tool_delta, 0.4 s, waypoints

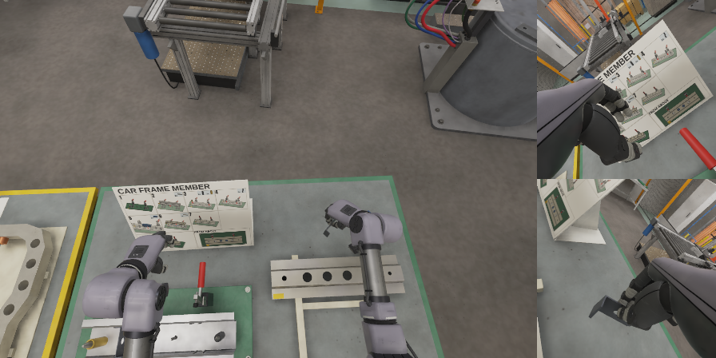R 217 847 248, -1 100 1, -66 -1 75, 0, tips 14 40 124, 21 52 125, 5 54 125, -12 42 56, -28 40 51. L -281 723 119, 0 100 0, 0 0 -100, 44, tips 15 -17 124, 23 -76 125, 5 -76 125, -11 -40 66, -27 -37 59. Base. Head 0 64. Camera 985, 0 90 44, 100 0 0

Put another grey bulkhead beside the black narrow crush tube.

R514514444499502447500t501509497i499494498m500497498r500500500l500500500 L500500500500500500501t500500500m500500500r500500500l500500500 E501500
